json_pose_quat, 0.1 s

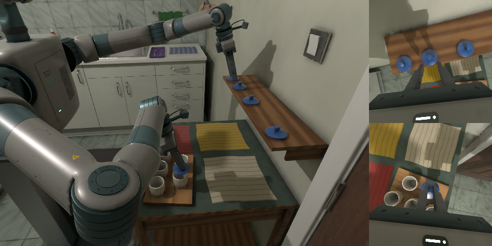R 546 -158 890, 31 3 -95, 9 -100 0, 17. L 812 159 1112, 30 -3 -95, -9 -100 1, 46. Base. Camera 525 -715 1437, 6 84 -54, 100 -8 -2
{"right": {"position": [0.546, -0.158, 0.890], "rotation": [0.006, -0.987, -0.043, -0.157], "gripper": 0.017}, "left": {"position": [0.812, 0.159, 1.112], "rotation": [0.009, 0.988, -0.043, 0.151], "gripper": 0.046}, "base": [0.000, 0.000, 0.000]}

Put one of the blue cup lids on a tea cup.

{"right": {"position": [0.543, -0.156, 0.874], "rotation": [0.007, -0.987, -0.043, -0.157], "gripper": 0.013}, "left": {"position": [0.833, 0.157, 1.115], "rotation": [0.006, 0.987, -0.043, 0.158]}}
